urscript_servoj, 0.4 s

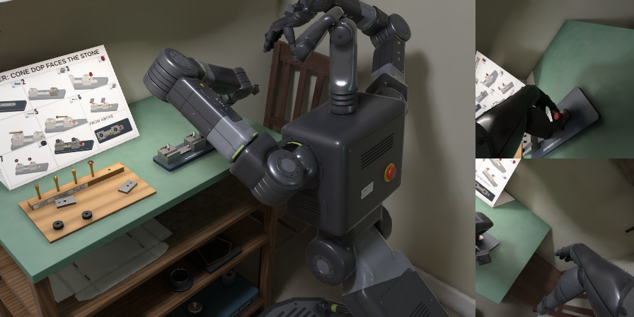R joints 133 59 -79 117 -88 98 -122, 431 -236 253, 0 0 -100, 100 0 0, 96, tips 15 -12 123, 21 106 124, 4 106 125, -13 107 122, -28 104 102. L joints 130 11 -117 108 75 -77 91, 497 30 45, 1 26 -97, -100 2 0, 4, tips 16 -33 124, 17 -58 125, 7 -45 63, -10 -43 56, -22 -42 51. Torso joints 182. Camera -457 898 810, 57 -61 -55, -72 -69 2
servoj([2.3226, 1.0254, -1.3809, 2.0382, -1.5345, 1.7103, -2.1301]) # right
rq_move(0) # right
set_thumb([0.015, -0.012, 0.123]) # right
set_index([0.021, 0.106, 0.124]) # right
set_middle([0.004, 0.106, 0.125]) # right
set_ring([-0.013, 0.107, 0.122]) # right
set_little([-0.028, 0.104, 0.102]) # right
servoj([2.2718, 0.1982, -2.0345, 1.8817, 1.3164, -1.3463, 1.5911]) # left
rq_move(246) # left
set_thumb([0.016, -0.033, 0.124]) # left
set_index([0.017, -0.058, 0.125]) # left
set_middle([0.007, -0.045, 0.063]) # left
set_ring([-0.010, -0.043, 0.056]) # left
set_little([-0.022, -0.042, 0.051]) # left
set_torso([0.182])

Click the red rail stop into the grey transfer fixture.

servoj([2.3225, 1.0250, -1.3807, 2.0374, -1.5345, 1.7104, -2.1307]) # right
servoj([2.2689, 0.2077, -2.0387, 1.8815, 1.3096, -1.3405, 1.5849]) # left
rq_move(255) # left
set_thumb([0.020, -0.049, 0.118]) # left
set_index([0.018, -0.043, 0.119]) # left
set_little([-0.021, -0.042, 0.051]) # left
